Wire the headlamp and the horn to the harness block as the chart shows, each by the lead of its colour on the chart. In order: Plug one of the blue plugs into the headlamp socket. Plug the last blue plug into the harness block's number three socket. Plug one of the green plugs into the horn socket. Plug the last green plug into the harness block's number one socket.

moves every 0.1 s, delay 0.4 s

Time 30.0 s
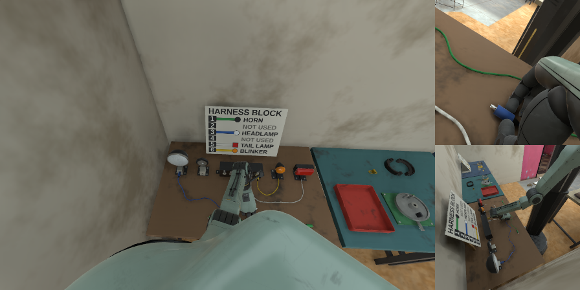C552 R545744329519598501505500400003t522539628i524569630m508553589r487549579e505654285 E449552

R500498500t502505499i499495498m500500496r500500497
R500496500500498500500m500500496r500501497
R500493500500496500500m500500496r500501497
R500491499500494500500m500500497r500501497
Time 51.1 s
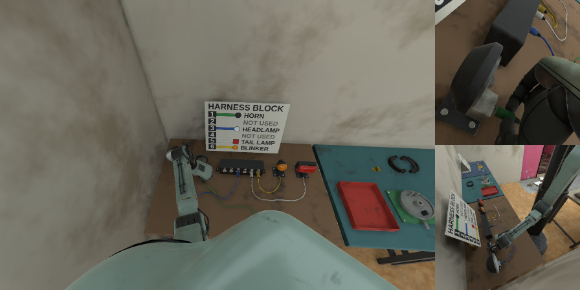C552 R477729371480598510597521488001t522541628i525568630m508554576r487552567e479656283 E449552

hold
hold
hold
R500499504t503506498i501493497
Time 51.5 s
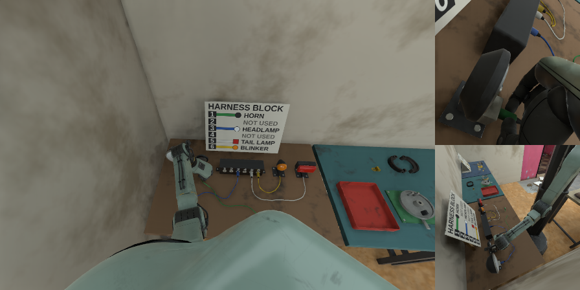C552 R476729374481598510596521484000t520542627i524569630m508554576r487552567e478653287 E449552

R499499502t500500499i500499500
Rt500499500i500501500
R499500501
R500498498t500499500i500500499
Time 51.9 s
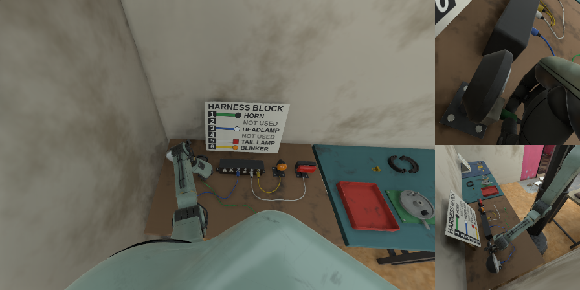C552 R476729374481598510596521483000t520542627i524569630m508554576r487552567e478653288 E449552

R500495493501500500500t500498500i500500499
R501492486505501499500t500495500i499505499m500500501r500500501
R501490481509502498500t502491501i499510499m500499506r500498505
R500490478513503497500t502494501i499509500m500498509r500499506
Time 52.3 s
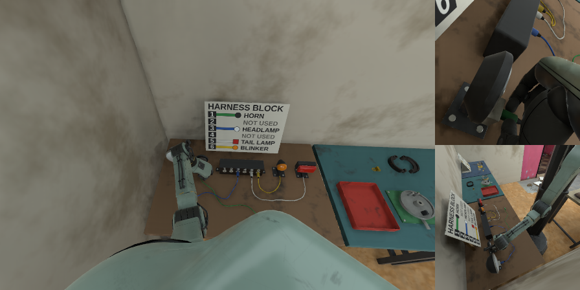C552 R476729373481598511596521483002t520541627i524571631m508554576r487552567e478653286 E449552

R499491478515503497500t502497501i499504501m500498509r500499506
R500494484513503498500m500500507r500499506
R500496490509502499500r500498505
Rm500501502r500498504
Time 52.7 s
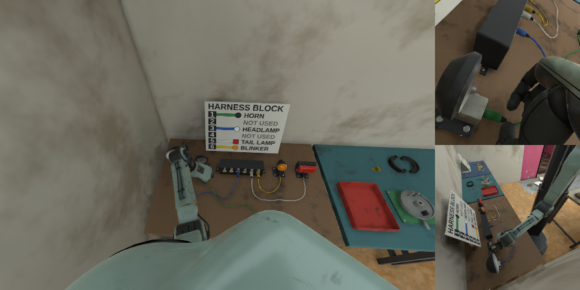C552 R477725367484596523596520483014t521533628i523580630m508552582r487551572e480660272 E449552

R500500499m500500501
hold
hold
hold
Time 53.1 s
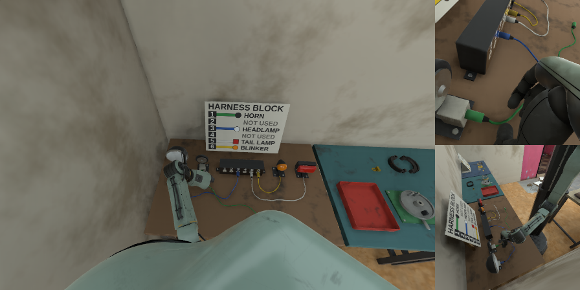C552 R477722362486592537596521484014t522533628i523580631m508552588r487549578e482663262 E449552

R500501500e500495500
Re500489500
Re500485500
Re500485500
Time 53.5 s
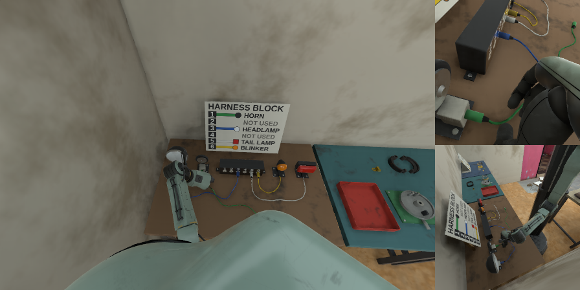C552 R477722362486592537596521484014t522533628i523580631m508552589r487548579e482664261 E449552

R500499499e500487500
Re500492500
hold
hold
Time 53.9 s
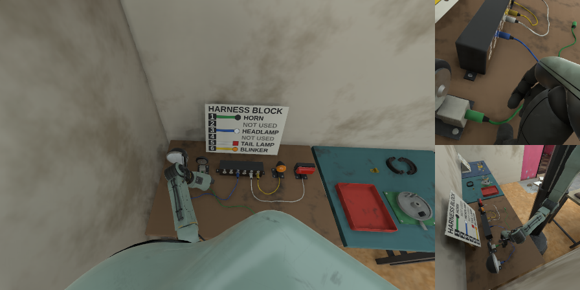C552 R477728362486592537596521484014t522533628i523580631m508552589r487548579e482664262 E449552

hold
R504500498500503499500
R511499494499506499500
R519498491498511499500
R525498488497515499500
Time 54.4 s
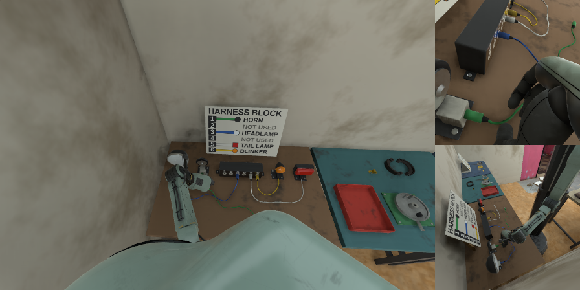C552 R477730362486592537596521484014t522533628i523580631m508552589r487548579e482664262 E449552

R529497486496516499500
R529496486496517498500
R529497486496517498500
R530498486495517499500
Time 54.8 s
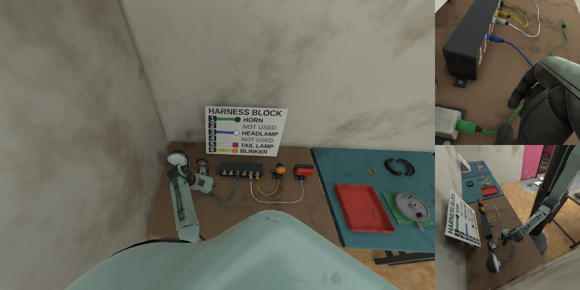C552 R484730359492593536594519471014t522533628i523580631m508552589r487548579e483664262 E449552

R530498486495517500500
R530498486496517500500
R531499485495517499500
R532499484495517500500
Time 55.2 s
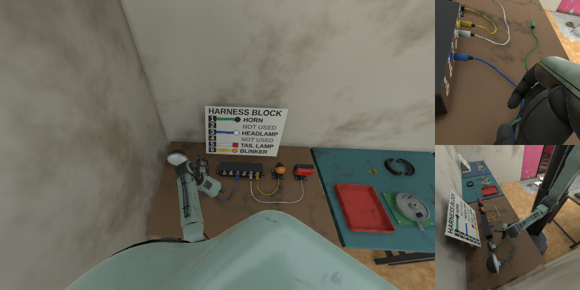C552 R497728353503595532584515447014t522533628i523580631m508552589r487548579e486663264 E449552

R533499485496517500500
R535500485496516500500
R537501484496516501500
R538501482496516501500
